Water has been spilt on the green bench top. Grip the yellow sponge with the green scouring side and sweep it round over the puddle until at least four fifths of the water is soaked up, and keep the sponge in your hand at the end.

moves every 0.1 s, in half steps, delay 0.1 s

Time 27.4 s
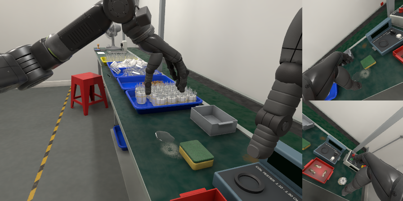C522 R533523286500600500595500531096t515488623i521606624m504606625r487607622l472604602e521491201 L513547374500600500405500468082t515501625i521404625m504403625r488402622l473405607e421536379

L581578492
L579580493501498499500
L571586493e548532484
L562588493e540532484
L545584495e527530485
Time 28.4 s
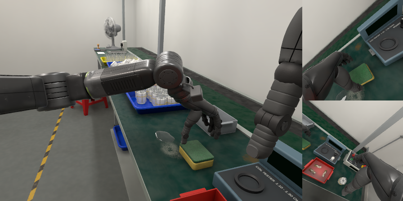C522 R533523286500600500595500531096t515488623i521606624m504606625r487607622l472604602e521491201 L535579372500600500405500468086t515504624i521403625m504403625r488402622l473406607e436548374

hold
hold
hold
L499494496
L499492496
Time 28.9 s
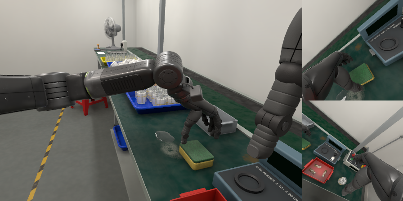C522 R533523286500600500595500531096t515488623i521606624m504606625r487607622l472604602e521491201 L535579372500600500405500468086t515504624i521403625m504403625r488402622l473406607e436548374

hold
hold
hold
L497512497
L496526496
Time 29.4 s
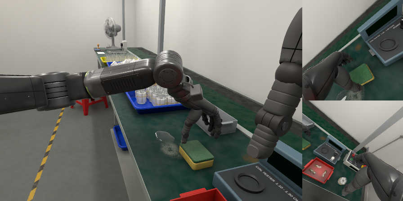C522 R533523286500600500595500531096t515488623i521606624m504606625r487607622l472604602e521491201 L535579372500600500405500468086t515504624i521403625m504403625r488402622l473406607e436548374

L496542496
L497548497t500497500i500504500m500503500r500503500l500504502
L497546497t500491500i500510500m500508500r500508500l500510502
L497538497t500488500i500513500m500512500r500512500l500513502
L500520497t500488500i500513500m500512500r500512500l500506500
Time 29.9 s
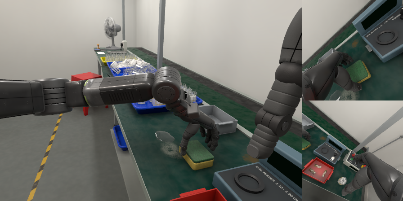C522 R533523286500600500595500531096t515488623i521606624m504606625r487607622l472604602e521491201 L535590372500600500405500468070t515496624i521412625m504410625r488409622l473415609e434552373

L500508497t500489500i500506500m500512500r500512500l500504500
Lt500496500i500505500m500505500r500505500
Lt500496500i500504500m500505500r500505500
Lt500496500
hold
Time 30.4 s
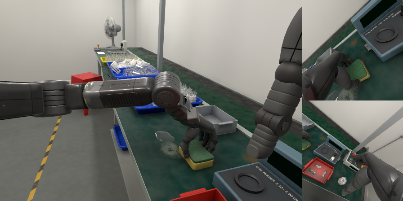C522 R533523286500600500595500531096t515488623i521606624m504606625r487607622l472604602e521491201 L535591372500600500405500468055t515490624i521420625m504420625r488420622l473419609e434552373

Lt500495500
L497488500t500496500i500502500r500506500l500504500
L496474501t500491500i500505500m500503500
L488456514t501487499i500507500m500504499l500504500
L478442532m500504499r500503500l500503500
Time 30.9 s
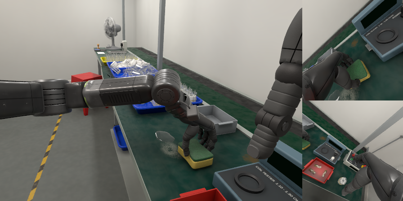C522 R533523286500600500595500531096t515488623i521606624m504606625r487607622l472604602e521491201 L534587373500600500405500468049t516486625i521422625m504422625r488424622l473423609e433551374

L464444554t500488498i500507499m500505499r500504500l500503500
L453462570t500492499i500505499r500505500l500504500
L448486575t499495500r500505500
L448506575t499497500i500503500m500503500r500505500l500503500
L455518566t499497500m500502500
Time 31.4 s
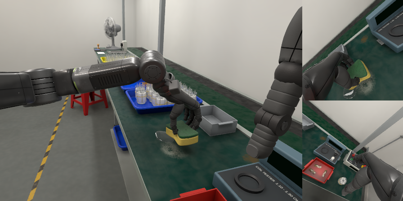C522 R533523286500600500595500531096t515488623i521606624m504606625r487607622l472604602e521491201 L525580387500600500405500468043t516483624i521425625m504425625r487428622l473427609e425546377

L468522547t499497499i500502500r500503499e470488507
L481518527r500503499l500501500e484494504
hold
Lt500496500
hold
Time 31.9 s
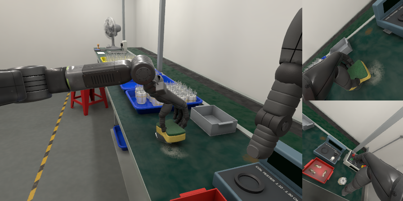C522 R533523286500600500595500531096t515488623i521606624m504606625r487607622l472604602e521491201 L519584396500600500405500468046t516486624i521425625m504426625r487430622l473429609e419544378

hold
L499516499t499495500i500501500
L499534499
L497540497
L494530497
